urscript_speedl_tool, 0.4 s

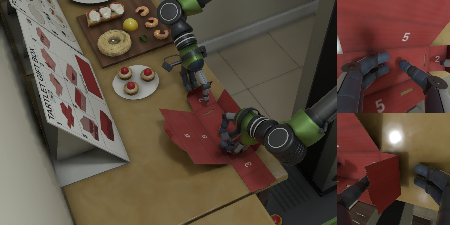R 24 983 847, 17 93 -32, -42 36 83, 66, tips 0 -42 142, 12 42 143, -12 41 143. L 89 988 692, -43 83 34, -28 -49 83, 15, tips 0 17 145, 12 -16 147, -12 -15 146. Base. Camera 1014, -5 78 62, 100 7 0

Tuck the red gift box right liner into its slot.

speedl(in_tool([0.002, -0.024, 0.008, 0.03, 0.01, 0.00]), a=5) # right
rq_move(121) # right
set_thumb([0.000, 0.000, 0.000]) # right
set_index([0.000, 0.000, 0.000]) # right
set_middle([0.000, 0.000, 0.000]) # right
speedl(in_tool([0.000, 0.000, 0.000, 0.00, 0.00, 0.00]), a=5) # left
rq_move(179) # left
set_thumb([0.000, 0.000, 0.000]) # left
set_index([0.000, 0.000, 0.000]) # left
set_middle([0.000, 0.000, 0.000]) # left
set_base([0.000, 0.000, 0.000])
